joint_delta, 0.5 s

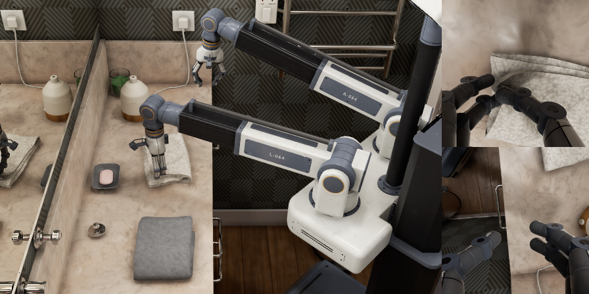R joints -19 105 260 0 -100 -26, 692 55 193, 8 3 -100, 70 71 8, 34, tips 0 -26 146, 12 25 147, -12 25 147. L joints 22 93 164 0 -93 130, 592 387 50, 0 1 -100, 88 -47 -1, 0, tips 0 -13 135, 12 -32 147, -12 -17 146. Torso joints 615. Camera -540 1280 1308, 53 -56 -63, -72 -70 1

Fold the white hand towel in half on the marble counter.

R500500500500500500501t500500500i500500500m500500500 L506493498500507494500t500489490i500500500m500520491
